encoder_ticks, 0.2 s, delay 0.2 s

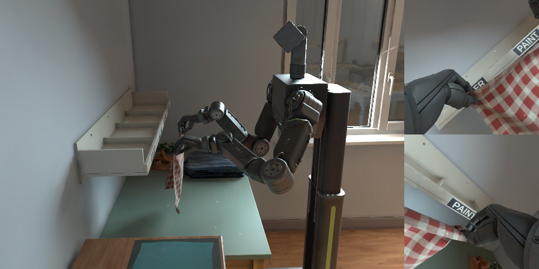R joints 17 -8 -19 121 -35 -81 26, 553 -123 355, 46 -11 -88, 83 -30 47, 0, tips 15 36 102, 18 48 104, 3 47 105, -10 44 102, -24 45 92. L joints 33 47 -53 124 -18 -54 71, 558 130 350, 71 -13 -69, -68 13 -72, 0, tips 10 -35 105, 18 -42 106, 2 -43 106, -10 -38 102, -23 -40 91. Torso joints 844. Base. Camera 453 1501 867, 0 -95 -31, -100 0 -2
2244,1955,1830,3420,1647,1129,2339,0,15,36,102,18,48,104,3,47,105,-10,44,102,-24,45,92,2428,2585,1442,3463,1843,1438,2856,0,10,-35,105,18,-42,106,2,-43,106,-10,-38,102,-23,-40,91,844,0,0,2048

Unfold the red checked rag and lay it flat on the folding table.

2243,1954,1830,3421,1647,1129,2339,0,14,42,100,17,44,103,3,44,104,-10,44,102,-23,45,92,2428,2585,1442,3464,1843,1438,2856,0,14,-52,99,17,-31,101,3,-37,104,-10,-39,102,-23,-40,91,844,0,0,2048
